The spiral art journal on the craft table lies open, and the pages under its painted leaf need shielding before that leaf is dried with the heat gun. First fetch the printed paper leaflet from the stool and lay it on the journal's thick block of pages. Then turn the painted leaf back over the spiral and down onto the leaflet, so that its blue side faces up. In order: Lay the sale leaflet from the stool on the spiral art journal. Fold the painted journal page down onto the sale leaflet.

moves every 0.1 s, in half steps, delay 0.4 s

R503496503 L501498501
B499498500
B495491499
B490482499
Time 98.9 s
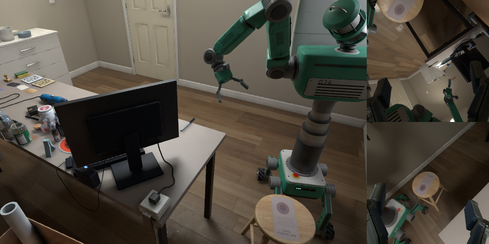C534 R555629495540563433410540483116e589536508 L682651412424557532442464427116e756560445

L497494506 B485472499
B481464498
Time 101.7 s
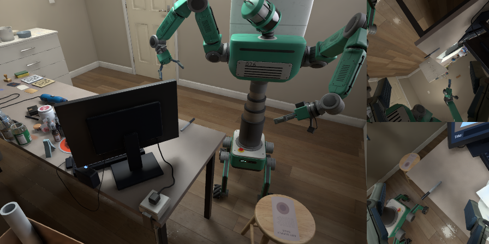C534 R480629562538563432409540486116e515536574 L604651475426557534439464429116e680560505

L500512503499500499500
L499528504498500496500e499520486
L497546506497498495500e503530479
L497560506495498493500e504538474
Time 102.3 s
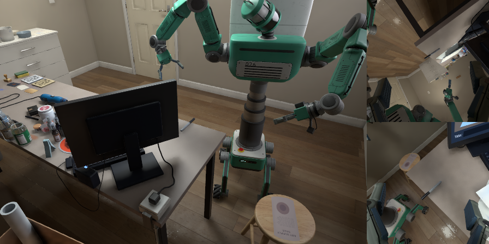C534 R480629562538563432409540486116e515536574 L604652475426558534439464429116e679560505

L492602515490496491500e505568464
L492606517487496491500e508576464
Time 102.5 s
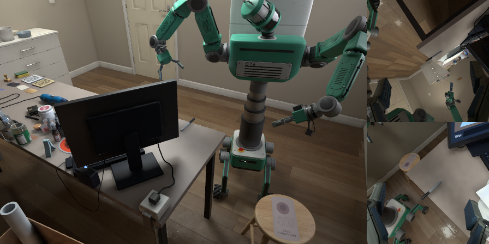C534 R480629562538563432409540486116e515536574 L603657475427560533439465429116e680563503

L491610522484494491500e512586465
L490610520481492491500e515592468
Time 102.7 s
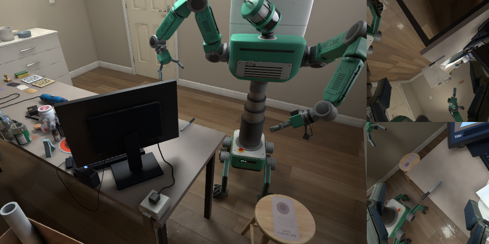C534 R480629562538563432409540486116e515536574 L602665476429562532438465429116e681568500

L490610520480492493500e517602472
L490606520478488494500e520608478
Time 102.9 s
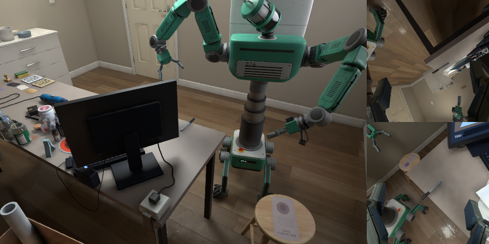C534 R480629562538563432409540486116e515536574 L601676477431566529438465430116e681575496

L490600520476484494500
L492590515473482497500
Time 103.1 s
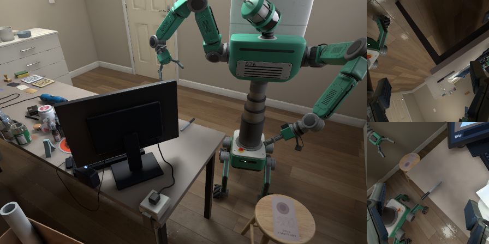C534 R480629562538563432409540486116e515536574 L600689479432570524438463431116e683584492

L496582510472480499500e530616500
L503572505472476499500
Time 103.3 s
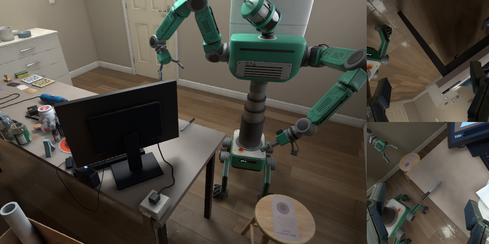C534 R480629562538563432409540486116e515536574 L599701481434573517439460432116e685594489

L507560501472470499500
L515550498472468499500e535608524
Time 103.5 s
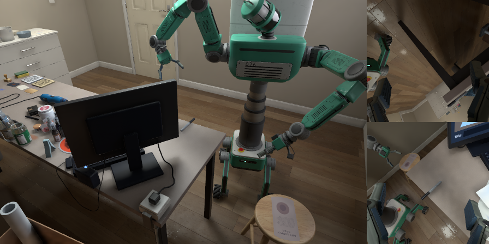C534 R480629562538563432409540486116e515536574 L597712483435576507442456432116e687606487

L527542494472466499500e539608532
L538534491472464499500e539600537
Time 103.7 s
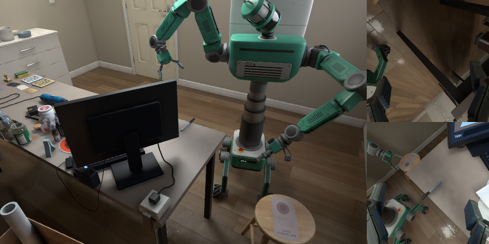C534 R480629562538563432409540486116e515536574 L597721484435576495446450433116e690618487

L546526490473462497500e536590540
L555520490474462496500e534580543
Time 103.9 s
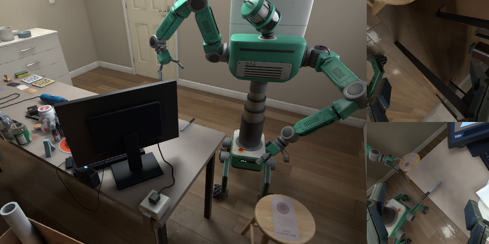C534 R480629562538563432409540486116e515536574 L597728484437575481452443433116e693630489

L559514491477464496500e531572544
L562510494478466494500e529562542
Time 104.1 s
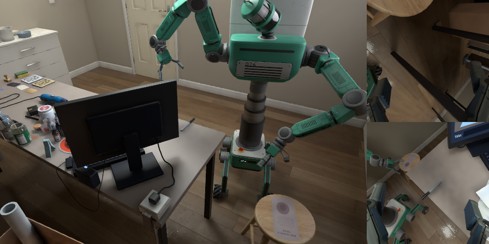C534 R480629562538563432409540486116e515536574 L599733484441573466460437434116e697641492

L562508497481468494500e525554541
L557504500484470494500e520544537
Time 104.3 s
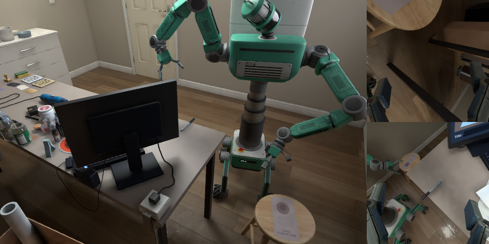C534 R480629562538563432409540486116e515536574 L604736483448570451468431435116e701650496

L552502501487474494500e517536532
L546500503490480493500e514528526
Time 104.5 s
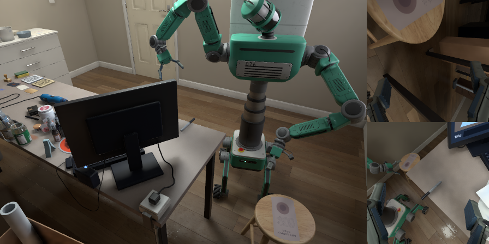C534 R480629562538563432409540486116e515536574 L610738482456566439475426437116e705658501

L536498502491484495500e510520519
L523498502494490497500e505514512
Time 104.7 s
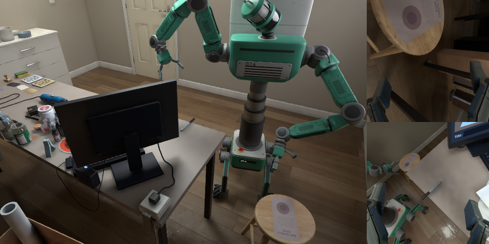C534 R480629562538563432409540486116e515536574 L617739481466563430481423440116e708663505

L510498501
L504498501
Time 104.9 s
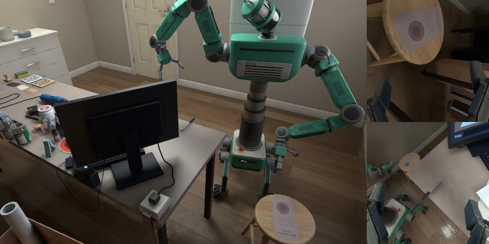C534 R480629562538563432409540486116e515536574 L623740481474560424485420442116e710667509

hold
hold
